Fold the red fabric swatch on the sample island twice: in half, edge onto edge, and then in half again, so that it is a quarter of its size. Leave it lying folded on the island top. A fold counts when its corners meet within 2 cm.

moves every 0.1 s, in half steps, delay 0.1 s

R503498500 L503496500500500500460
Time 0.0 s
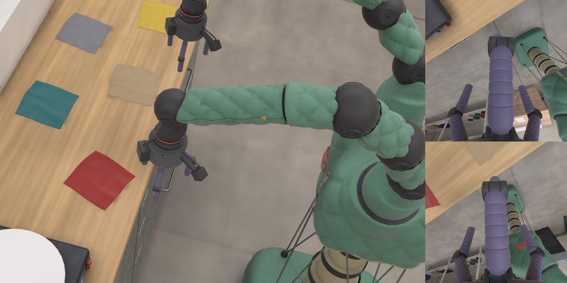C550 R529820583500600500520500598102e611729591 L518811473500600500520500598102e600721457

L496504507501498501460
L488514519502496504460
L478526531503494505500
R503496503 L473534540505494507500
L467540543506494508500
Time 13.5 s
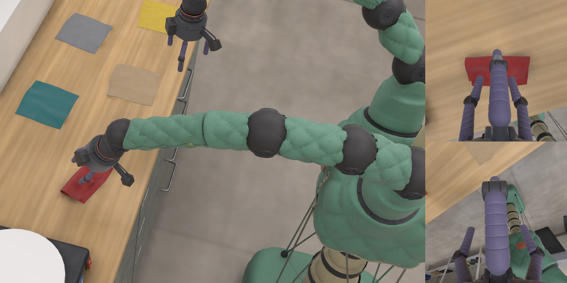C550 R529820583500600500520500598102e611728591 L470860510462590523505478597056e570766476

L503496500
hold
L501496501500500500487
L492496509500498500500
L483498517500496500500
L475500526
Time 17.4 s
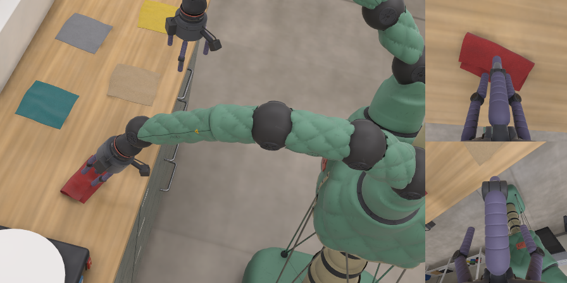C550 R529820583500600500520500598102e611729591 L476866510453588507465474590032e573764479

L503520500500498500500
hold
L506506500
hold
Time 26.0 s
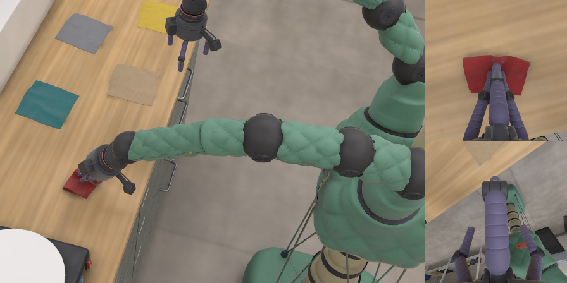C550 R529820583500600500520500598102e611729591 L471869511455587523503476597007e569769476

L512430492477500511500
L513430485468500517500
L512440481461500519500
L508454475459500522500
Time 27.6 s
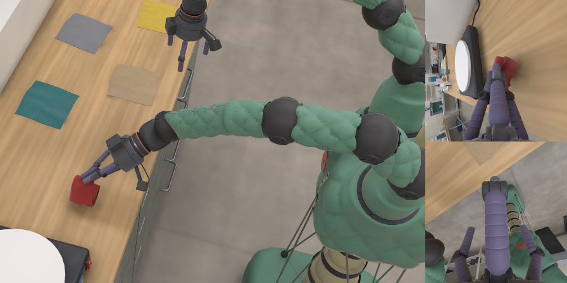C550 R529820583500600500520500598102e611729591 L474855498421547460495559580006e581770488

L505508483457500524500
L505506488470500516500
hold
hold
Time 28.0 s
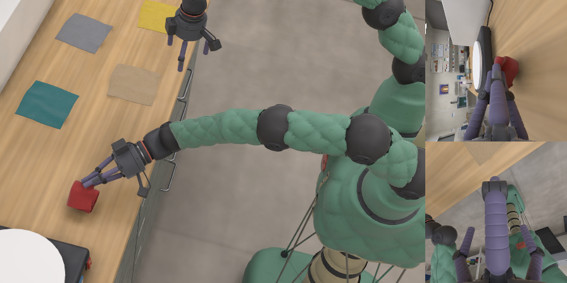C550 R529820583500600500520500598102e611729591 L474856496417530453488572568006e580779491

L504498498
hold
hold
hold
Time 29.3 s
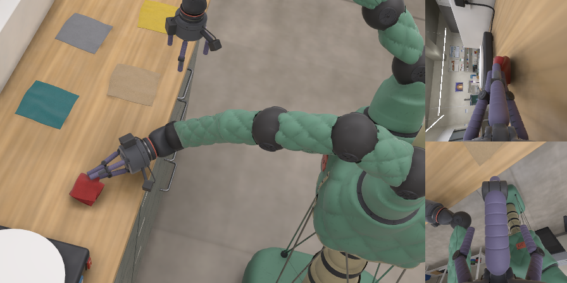C550 R529820583500600500520500598102e611729591 L477863509416520450483579560006e581791502

L512520543521500489500
L512518535526500486500
L510518528529500486500
L507510519523500489500
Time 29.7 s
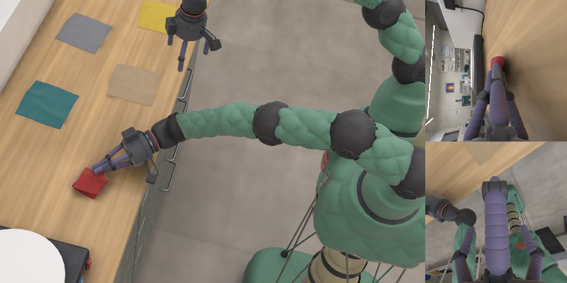C550 R529820583500600500520500598102e611729591 L479867516418531452487572568006e581788504

hold
hold
hold
hold
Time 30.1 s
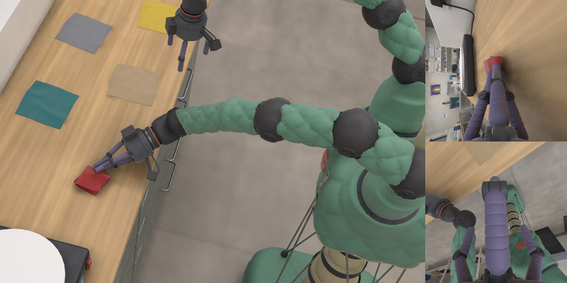C550 R529820583500600500520500598102e611729591 L479868518419538455490567574006e581787504

hold
hold
L503496497
L501496496
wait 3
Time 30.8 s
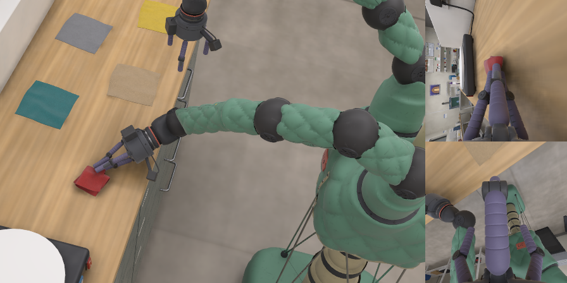C550 R529820583500600500520500598102e611729591 L479868517419538455490567574006e581787504

L503496500500500500510
hold
hold
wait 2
L503498497
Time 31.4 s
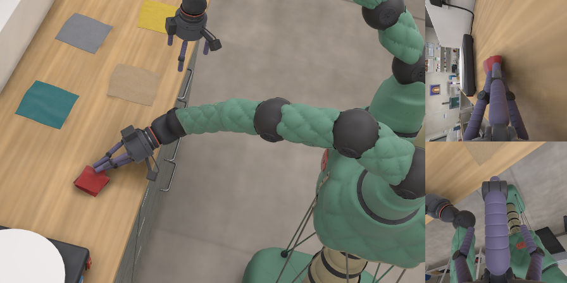C550 R529820583500600500520500598102e611729591 L479868517419538455490567574016e581787504

L504498498
L505498507504500498500
L505496515510500495500
L507490522521500489500
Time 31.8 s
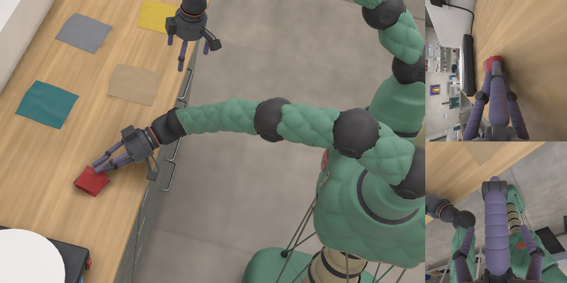C550 R529820583500600500520500598102e611729591 L479868518419538456490566574016e581786504

L506484524530496481500
L505476518538494478500
L502470510541492475500
L500466500544492475500
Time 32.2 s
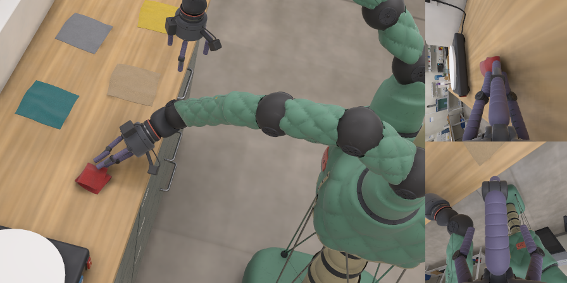C550 R529820583500600500520500598102e611729591 L480866521424553461495554584017e581777502

L498468493544492472500
L498470487544492472500
L496472483544492472500
L497474482544488472500
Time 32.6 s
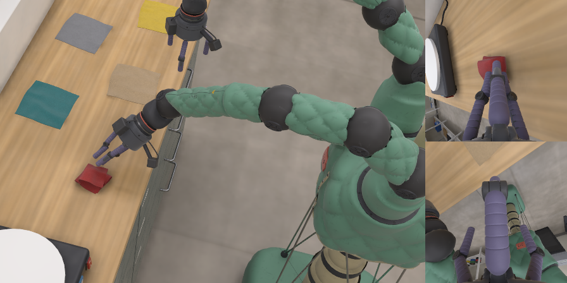C550 R529820583500600500520500598102e611729591 L479861521435571473497533594017e579767496

L499474480542486473500
L502476480541484472500
L504478477541484472500
L504478474541482472500
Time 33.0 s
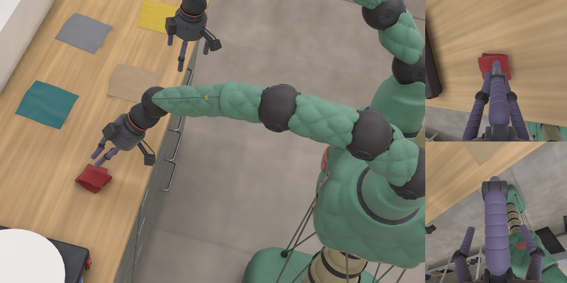C550 R529820583500600500520500598102e611729591 L479858517449585487493511599016e577761489

L507480471540480474500
L509482468538478472500
L511484470537478474500
L510490477526484480500
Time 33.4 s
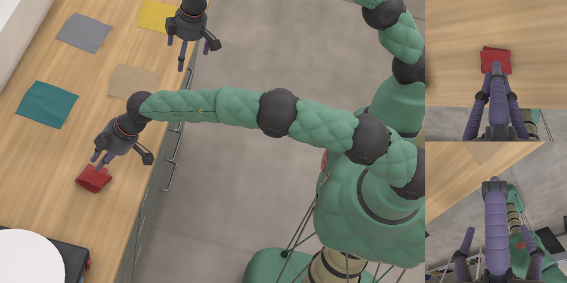C550 R529820583500600500520500598102e611729591 L479855513464593501482492598016e575758482

hold
L504496496
hold
hold
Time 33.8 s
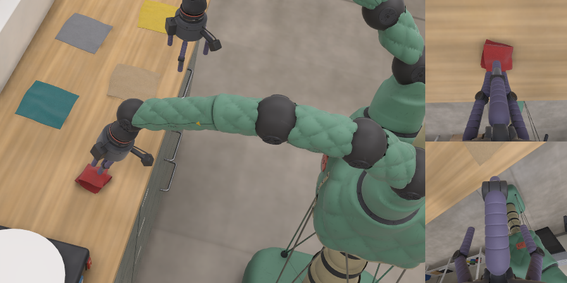C550 R529820583500600500520500598102e611729591 L480855510470595508476485596016e574759480

hold
L493496507500502500515
L483498517500504500500
L474502523500508500500
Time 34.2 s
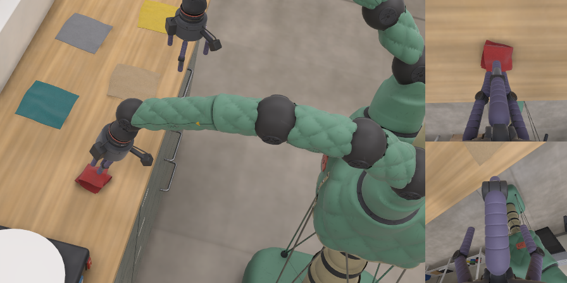C550 R529820583500600500520500598102e611729591 L479855511470595508476485596016e573760481

L472508523500508500500
L471514520500508500500
L474520517
L481528510
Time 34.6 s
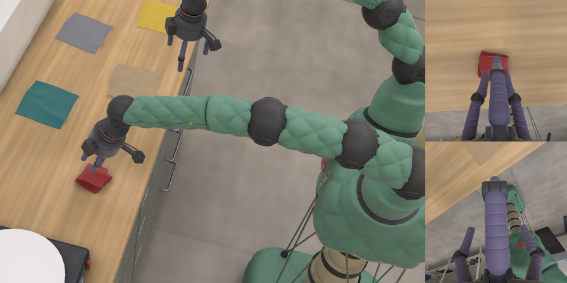C550 R529820583500600500520500598102e611729591 L474857515471595509481485597031e570768484

L486532504
L490530496
L494528492
L492524488
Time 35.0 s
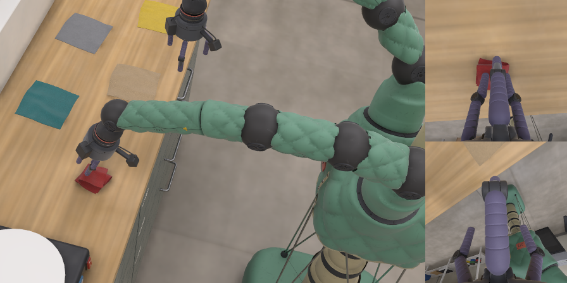C550 R529820583500600500520500598102e611728591 L471863515471595509481485597031e569774486

L491522486
L494522489
L495522493
L498522496
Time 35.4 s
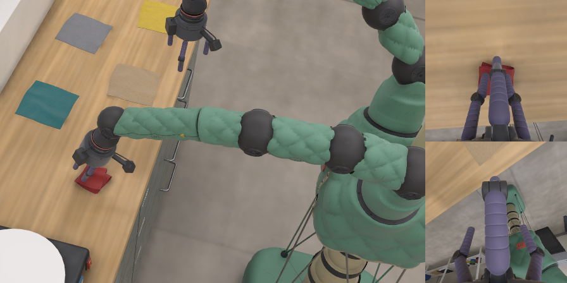C550 R529820583500600500520500598102e611728591 L469867513471595509481485597032e568779486

L500518497
L501514499
L506512500500502500500
hold
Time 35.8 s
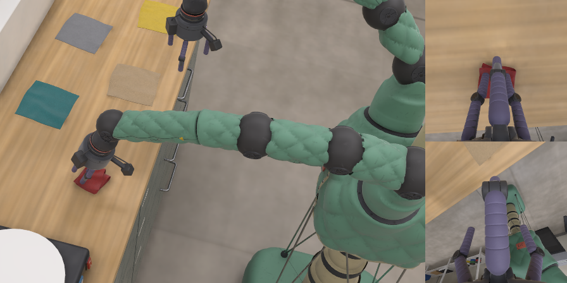C550 R529820583500600500520500598102e611729591 L469868513470595509481485597031e567781486

L506510500
L506498500
L506486500
L506470500
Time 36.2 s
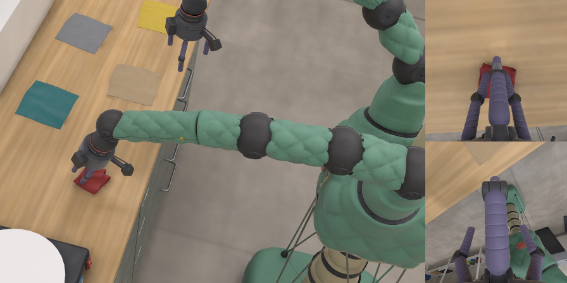C550 R529820583500600500520500598102e611729591 L469868513471595509481485597031e567781486

L508456499
L517446496
L529448494
L542456489
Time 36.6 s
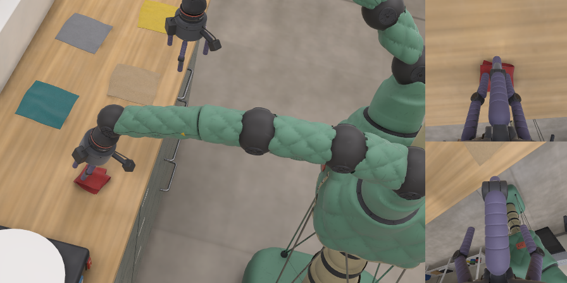C550 R529820583500600500520500598102e611728591 L471861512470595510482485597031e569773484

L550466486
L553476483
L551486484
L538492488
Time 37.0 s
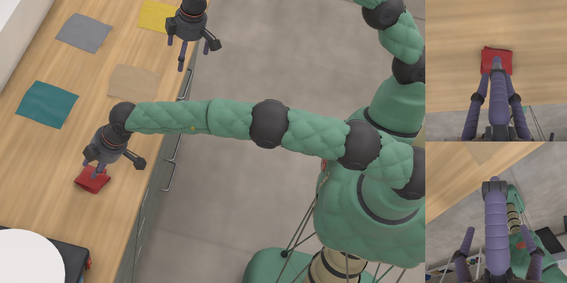C550 R529820583500600500520500598102e611729591 L478857510470595510482484597031e573762480

hold
hold
hold
hold
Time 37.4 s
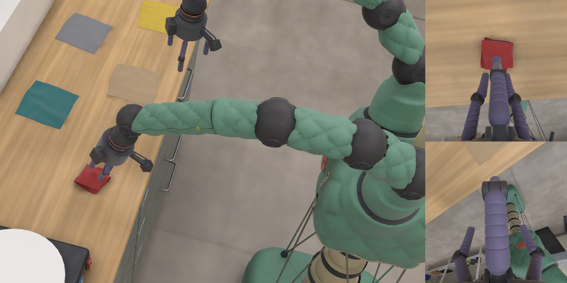C550 R529820583500600500520500598102e611729591 L480857509471595510482485597031e574760478

hold
hold
hold
L503494503
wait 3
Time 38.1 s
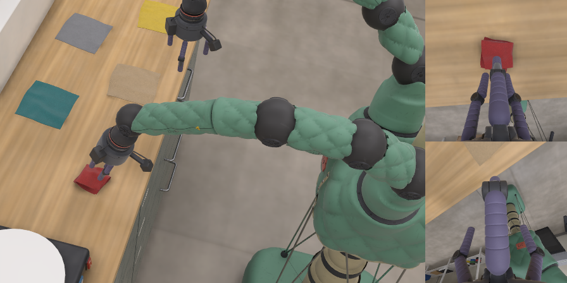C550 R529820583500600500520500598102e611729591 L481857509471595510482485597031e574759479

hold
L500504503496514502500
L499512504492530506500
L499522507489540506500
L499528507489542506500
